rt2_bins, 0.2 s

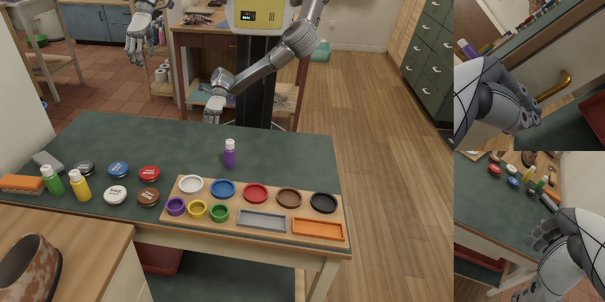R 515 -385 974, 0 0 -100, 98 -18 0, 72, tips 11 7 134, 25 95 136, 7 95 135, -11 96 132. L 599 -144 716, 38 -5 -92, -93 0 -38, 0, tips 17 -43 135, 25 -53 135, 6 -47 131, -11 -54 131. Base. Camera 1506 62 1376, -77 -11 -63, -15 99 0

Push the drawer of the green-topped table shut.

0 128 128 128 128 128 128 78 128 128 128 128 128 128 128 128 128 128 128 128 128 128 128 128 128 128 255 128 128 128 128 128 128 128 128 128 128 128 128 128 128 128
